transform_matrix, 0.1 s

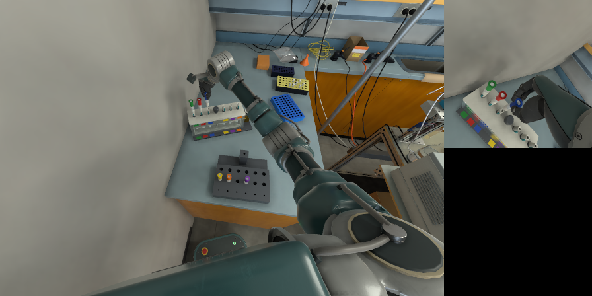R 716 -79 239, 1 1 -100, 96 28 2, 7, tips 14 36 124, 24 56 125, 6 58 125, -10 43 56, -22 42 51. Base. Head -13 58. Camera 122 -18 737, 51 -11 -85, -22 -98 0
matrix: -0.277 0.961 0.011 0.716 0.961 0.277 0.014 -0.079 0.011 0.015 -1.000 0.239; gripper: 0.007; thumb: 0.014 0.036 0.124; index: 0.024 0.056 0.125; middle: 0.006 0.058 0.125; ring: -0.010 0.043 0.056; little: -0.022 0.042 0.051
base: 0.000 0.000 0.000
head: -0.221 1.013

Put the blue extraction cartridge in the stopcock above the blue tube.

matrix: -0.277 0.961 0.006 0.713 0.961 0.277 0.017 -0.079 0.015 0.010 -1.000 0.234; gripper: 0.000; thumb: 0.016 0.043 0.122; index: 0.023 0.053 0.124; middle: 0.007 0.055 0.124; ring: -0.011 0.044 0.055
head: -0.222 1.012
